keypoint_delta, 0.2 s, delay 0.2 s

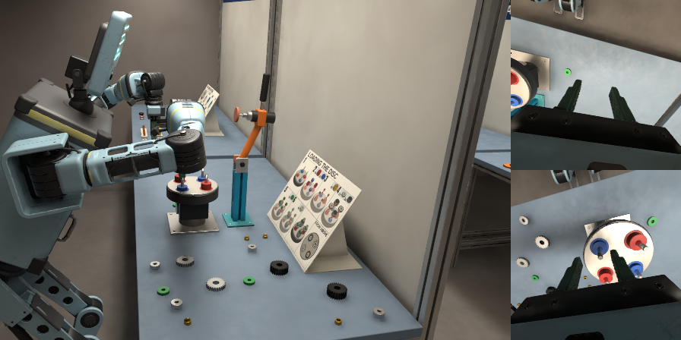R -219 498 1414, 0 100 0, -26 0 96, 52. L -375 457 1712, 0 100 0, -27 0 96, 52. Base. Camera 719, 2 32 95, 100 -6 0

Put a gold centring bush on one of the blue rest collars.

R516486423500499500500500500 L500500499 B500500500
